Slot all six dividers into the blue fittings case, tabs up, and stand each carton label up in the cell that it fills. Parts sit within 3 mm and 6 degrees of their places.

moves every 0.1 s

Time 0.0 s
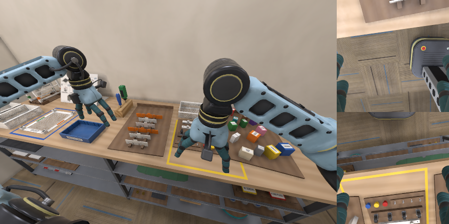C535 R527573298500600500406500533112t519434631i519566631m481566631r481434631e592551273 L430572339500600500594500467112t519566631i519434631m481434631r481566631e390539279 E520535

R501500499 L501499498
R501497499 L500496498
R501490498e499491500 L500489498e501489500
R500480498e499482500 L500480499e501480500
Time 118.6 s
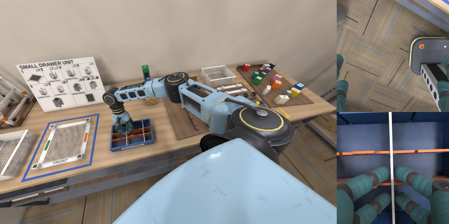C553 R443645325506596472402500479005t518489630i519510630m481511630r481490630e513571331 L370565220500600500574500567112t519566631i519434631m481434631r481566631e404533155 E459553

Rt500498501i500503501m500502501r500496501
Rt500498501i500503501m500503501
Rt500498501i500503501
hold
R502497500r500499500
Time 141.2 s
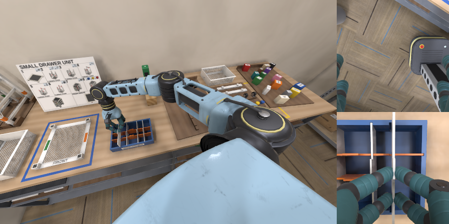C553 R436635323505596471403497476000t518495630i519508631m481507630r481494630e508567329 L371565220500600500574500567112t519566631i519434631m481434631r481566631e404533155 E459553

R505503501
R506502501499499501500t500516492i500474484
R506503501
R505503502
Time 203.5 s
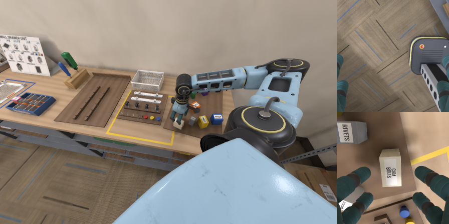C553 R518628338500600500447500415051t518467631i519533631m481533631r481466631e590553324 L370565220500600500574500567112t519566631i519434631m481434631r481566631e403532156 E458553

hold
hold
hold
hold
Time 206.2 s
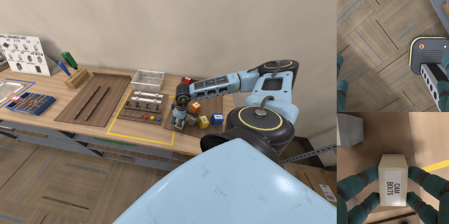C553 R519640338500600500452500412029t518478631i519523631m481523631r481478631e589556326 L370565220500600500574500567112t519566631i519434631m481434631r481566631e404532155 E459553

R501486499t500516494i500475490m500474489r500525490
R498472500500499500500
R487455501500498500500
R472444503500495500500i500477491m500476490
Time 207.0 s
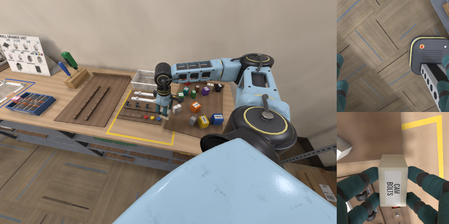C553 R495618341501600500464500407027t518479630i519522631m481522631r481478631e574555335 L370565220500600500574500567112t519566631i519434631m481434631r481566631e404532155 E459553

R417496508500487500500e417502525
R420498507500487501500e422505515
R435499505501489501500e435504507
R452500504501492502500e452503502
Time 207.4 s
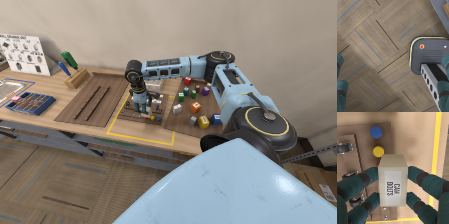C553 R470617343502600499478500402027t518479630i519522631m481522631r481478631e548557342 L370565220500600500574500567112t519566631i519434631m481434631r481566631e404533155 E459553

R472500502
R488500502501498502500
hold
hold
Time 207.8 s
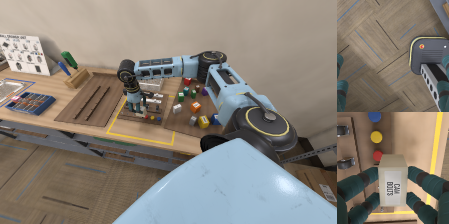C553 R465617344500600500480500402027t518479630i519522631m481522631r481478631e541556342 L370565220500600500574500567112t519566631i519434631m481434631r481566631e404532155 E459553

hold
hold
B501501500
B504503500
B509507500
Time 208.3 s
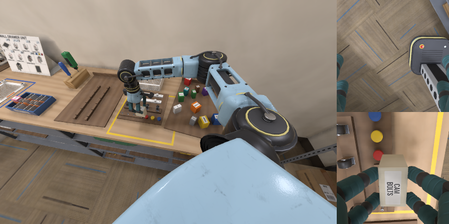C553 R464617344500600500480500402027t518479630i519522631m481522631r481478631e541557342 L370565220500600500574500567112t519566631i519434631m481434631r481566631e404532155 E459553

B514511500
B519515500
B524519500
B528523500
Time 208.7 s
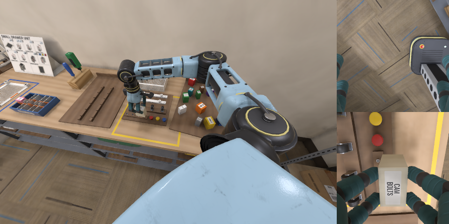C553 R464617344500600500480500402027t518479630i519522631m481522631r481478631e540557342 L370565220500600500574500567112t519566631i519434631m481434631r481566631e404532155 E458553

B532526500
B536528500
R500499499 B540531501
B544534501
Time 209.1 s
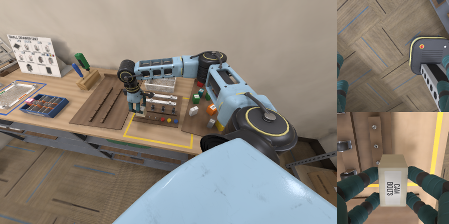C553 R464617344500600500480500402027t518479630i519522631m481522631r481478631e541557342 L370565220500600500574500567112t519566631i519434631m481434631r481566631e404532155 E459553

B547537500
B549539500
B551541500
B554543500
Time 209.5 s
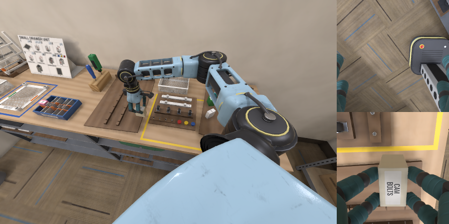C553 R464617344500600500480500402027t518479630i519522631m481522631r481478631e541557342 L370565220500600500574500567112t519566631i519434631m481434631r481566631e404532155 E459553

B556544500
B557545501
B557545501
B558545500
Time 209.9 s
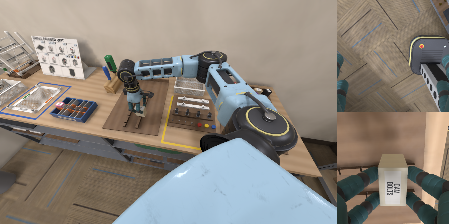C553 R464617344500600500480500402027t518479630i519522631m481522631r481478631e541557342 L370565220500600500574500567112t519566631i519434631m481434631r481566631e404532155 E459553

R502499499 B558546500
B557546500
B556545501
B556544501
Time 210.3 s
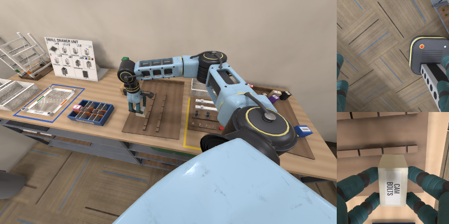C553 R465617344500600500480500402027t518479630i519522631m481522631r481478631e542557342 L370565220500600500574500567112t519566631i519434631m481434631r481566631e404532155 E459553

B554542500
B552541500
B549539500
B546537500
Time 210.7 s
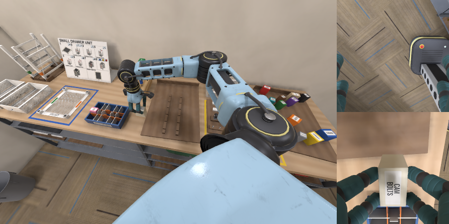C553 R465617344500600500480500402027t518479630i519522631m481522631r481478631e542556342 L371565220500600500574500567112t519566631i519434631m481434631r481566631e405532155 E459553

B543534500
B540531501
B537529501
B533526500
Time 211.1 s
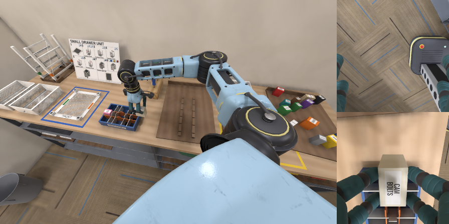C553 R465617344500600500480500402027t518479630i519522631m481522631r481478631e542556342 L371565220500600500574500567112t519566631i519434631m481434631r481566631e405532155 E459553

B528522500
B523518500
B519515500
B514511500
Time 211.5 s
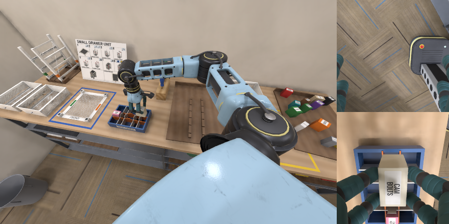C553 R465617344500600500480500402027t518479630i519522631m481522631r481478631e542556342 L371565220500600500574500567112t519566631i519434631m481434631r481566631e405533155 E459553

B509508500
B505504500
hold
hold
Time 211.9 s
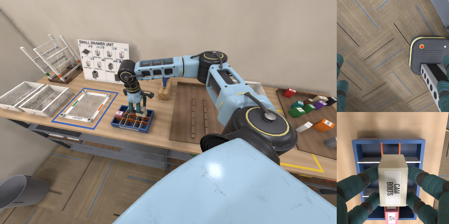C553 R465617344500600500480500402027t518479630i519522631m481522631r481478631e542556342 L371565220501600500574500567112t519566631i519434631m481434631r481566631e405533155 E459553

hold
hold
hold
R489499502
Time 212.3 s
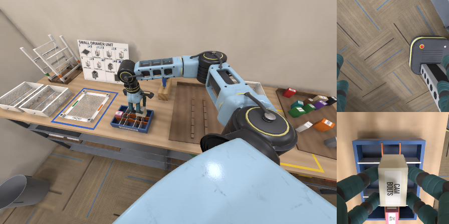C553 R464617344500600500480500402027t518479630i519522631m481522631r481478631e541557342 L370565220500600500574500567112t519566631i519434631m481434631r481566631e404532155 E459553

R477499506
R460504510
R451512512501501500500
R459520510t500514496i500476490
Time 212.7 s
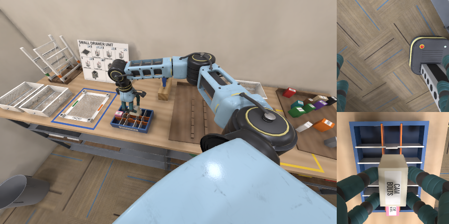C553 R453619347500600500480500402027t518479630i519522631m481522631r481478631e529558340 L370565220500600500574500567112t519566631i519434631m481434631r481566631e404532155 E459553

R475523506
R491518502
hold
hold
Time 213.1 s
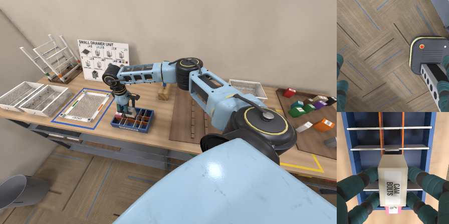C553 R447625348501600501480501402027t518479631i519522631m481522631r481478631e522560338 L371565220500600500574500567112t519566631i519434631m481434631r481566631e405532155 E459553

hold
hold
hold
R501502500500499500500
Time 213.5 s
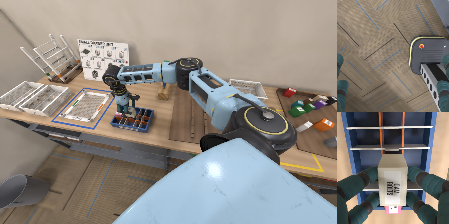C553 R447625348500600501480501402027t518479631i519522631m481522631r481478631e523561338 L370565220500600500574500567112t519566631i519434631m481434631r481566631e404532155 E459553

R501504500
R501506500
R501506500500499500500
R502506500
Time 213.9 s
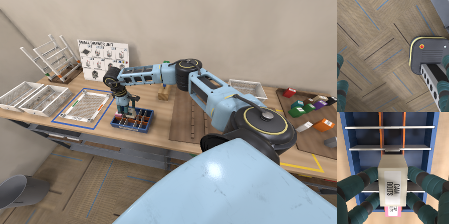C553 R447627348500600501481501402027t518479631i519522631m481522631r481478631e522561337 L370565220500600500574500567112t519566631i519434631m481434631r481566631e404532155 E459553

R502506500
R502507500
R501507500
R501506500
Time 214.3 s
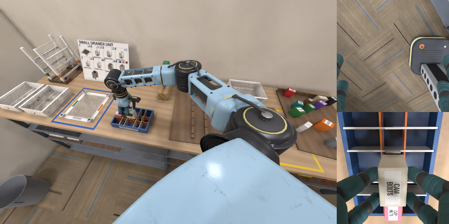C553 R447630349501600501481501402027t518479631i519522631m481522631r481478631e522562337 L370565220500600500574500567112t519566631i519434631m481434631r481566631e404532155 E459553

R501506499
R501506499
R502507499
R502507500
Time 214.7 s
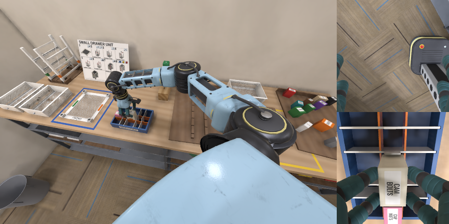C553 R447632348500600501481501402027t518479631i519522631m481522631r481478631e521563337 L370565220500600500574500567112t519566631i519434631m481434631r481566631e404532155 E459553

R502507500
R501506500
R501506500
R501506500
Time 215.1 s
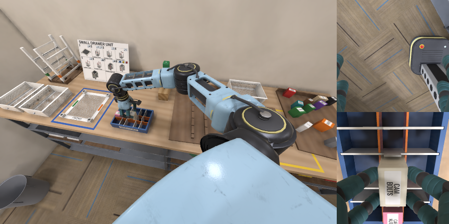C553 R447635348501600501481501402027t518479631i519522631m481522631r481478631e521565336 L370565220500600500574500567112t519566631i519434631m481434631r481566631e404532155 E459553

R501507500
R502507500
R502507500
R502506500
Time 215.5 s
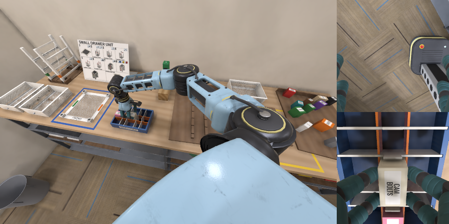C553 R447637349500600501481501402027t518479631i519522631m481522631r481478631e521566336 L370565220500600500574500567112t519566631i519434631m481434631r481566631e404532155 E459553

R501506500
R501506499
hold
hold
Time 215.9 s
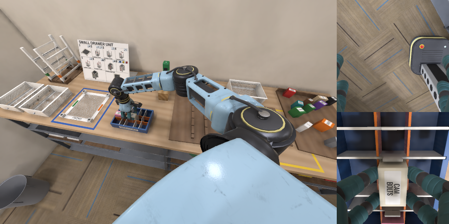C553 R447639348501600501481501402027t518479631i519522631m481522631r481478631e520567336 L370565220500600500574500567112t519566631i519434631m481434631r481566631e404532155 E459553

hold
R501500500t500511497i500482493m500482493r500518494
Rt500504499i500494498m500494498r500506498
Rt500499500i500501500m500501500r500499500
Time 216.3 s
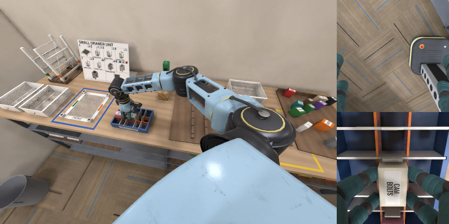C553 R447640349501600501481501402028t518478631i519522631m481522631r481478631e520567336 L370565220500600500574500567112t519566631i519434631m481434631r481566631e404532155 E459553

Rt500497500i500503500m500503500r500497500
Rt500495500i500504500m500505500r500495500
Rt500482500i500517500m500517500r500483500
Rt500479500
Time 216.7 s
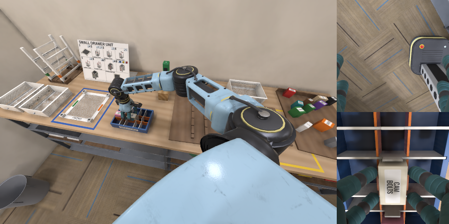C553 R447640349500600501481501402040t518472631i519528631m481528631r481472631e520567336 L370565220500600500574500567112t519566631i519434631m481434631r481566631e404532155 E459553

Rt500487500i500512500m500512500
Rt500497500
Rr500498500
hold
R502499500
hold
R502498500
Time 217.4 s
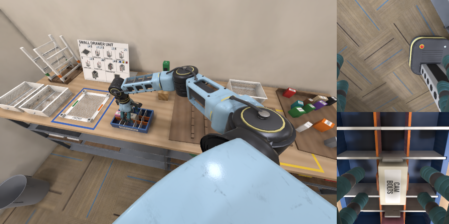C553 R447640348500600501481501402064t518460631i519540631m481540631r481460631e520567336 L370565220500600500574500567112t519566631i519434631m481434631r481566631e404532155 E459553

R501496500
R501486500
R505476500
R522467499499497498500
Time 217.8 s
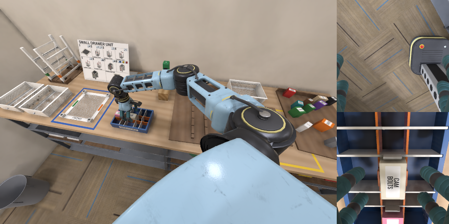C553 R447636349500600501481501402064t518460631i519540631m481540631r481460631e521565336 L370565220500600500574500567112t519566631i519434631m481434631r481566631e404532155 E459553

R543464497499494495500
R563471497498492492500
R576482496498490490500
R582492495498489489500
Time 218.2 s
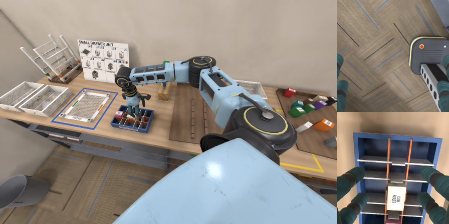C553 R461627348505600501488501401064t518460631i519540631m481540631r481460631e537560341 L371565220501600500574499567112t519566631i519434631m481434631r481566631e404532155 E459553

R584498495498489488500
R584500495498489488500
R585500494499489488500
R585500494499488488500
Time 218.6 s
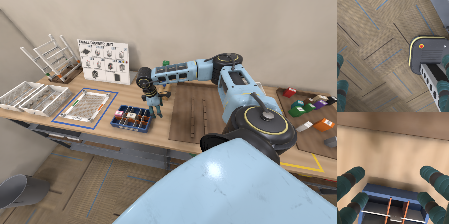C553 R492625346518598501502501400064t518460631i519540631m481540631r481460631e558558341 L370565220501600500574499567112t519566631i519434631m481434631r481566631e404532155 E459553

R585500494500488488500
R584500494500489488500
R584501494501489488500
R582501494501489488500
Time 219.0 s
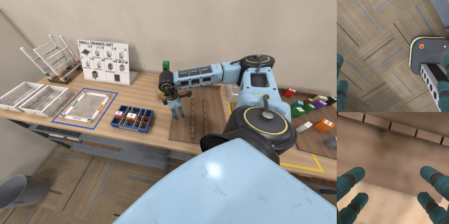C553 R517625345529596505514501401064t518460631i519540631m481540631r481460631e578556333 L370565220500600500574500567112t519566631i519434631m481434631r481566631e404532155 E459553

R578501494501489489500
R564501494501491491500
R548501495501494493500
R528500497
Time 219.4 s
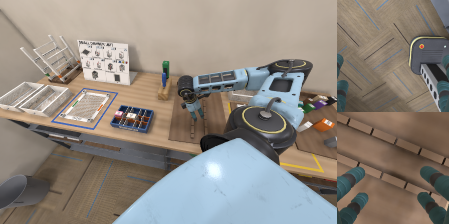C553 R543626344538592511527501404064t518460631i519540631m481540631r481460631e593553322 L370565220500600500574500567112t519566631i519434631m481434631r481566631e404532155 E459553

R513500499500499497500
hold
R502500500
hold
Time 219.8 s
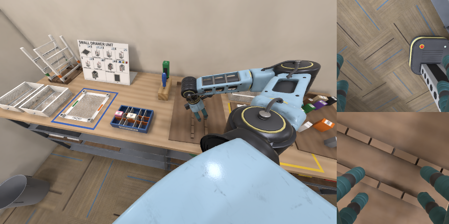C553 R546626344540591511528500404064t518460631i519540631m481540631r481460631e595553320 L370565220500600500574500567112t519566631i519434631m481434631r481566631e404532155 E459553

hold
B499499500
B496497500
B491493500
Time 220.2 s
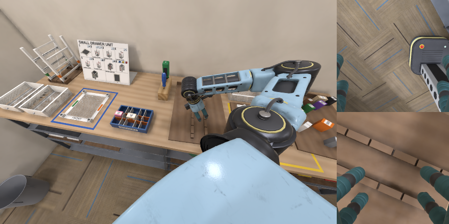C553 R547626344541591511528500404064t518460631i519540631m481540631r481460631e596553320 L370565220500600500574500567112t519566631i519434631m481434631r481566631e404532155 E459553

B487489500
B482486500
B478483500
B473479500
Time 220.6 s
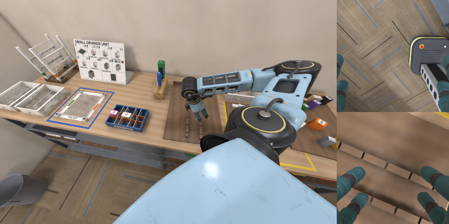C553 R547626344541591511528500404064t518460631i519540631m481540631r481460631e596553320 L370565220500600500574500567112t519566631i519434631m481434631r481566631e404532155 E459553

B469476500
B465473500
B462470500
B459467500
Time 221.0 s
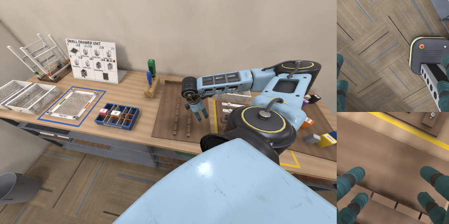C553 R547626344541591511528500404064t518460631i519540631m481540631r481460631e596553320 L370565220500600500574500567112t519566631i519434631m481434631r481566631e404532155 E459553

B456464500
B452462500
B449460500
B448459500
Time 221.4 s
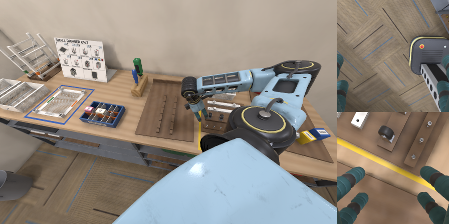C553 R547626344541591511528500404064t518460631i519540631m481540631r481460631e599553319 L370565220500600500574500567112t519566631i519434631m481434631r481566631e408532154 E459553

B446457500
B444456500
B443455500
B442455500
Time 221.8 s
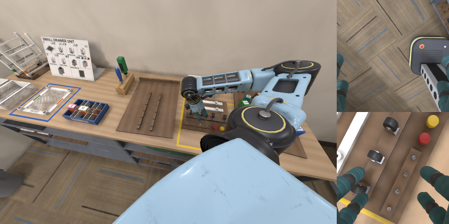C553 R547626344541591511528500404064t518460631i519540631m481540631r481460631e595553320 L370565220500600500574500567112t519566631i519434631m481434631r481566631e404532155 E459553

B442454500
B442454499
B442454499
B442455500
